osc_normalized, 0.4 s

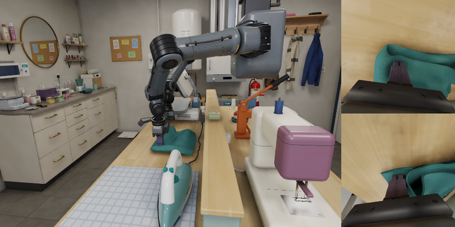R 458 -92 23, 0 35 -94, -100 0 0, 4. L 446 121 28, 0 -19 -98, 0 -98 19, 3. Base. Camera 210 1111 452, 17 -95 -25, -99 -17 -3

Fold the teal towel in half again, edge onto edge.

[0.091, -0.076, 0.228, -0.008, 0.000, 0.000, 0.60, 0.000, 0.000, 0.000, 0.000, 0.000, 0.000, 0.85, 0.000, 0.000, 0.000]
